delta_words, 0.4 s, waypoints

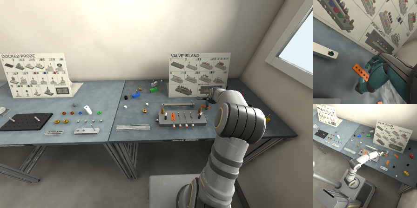R 334 544 541, 0 100 0, 42 0 91, 18, tips 13 18 91, 14 61 92, 5 37 62. Base. Camera 551, 0 69 72, 100 0 0

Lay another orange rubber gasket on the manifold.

R down 10 close 1t501501500i500499500m500500500
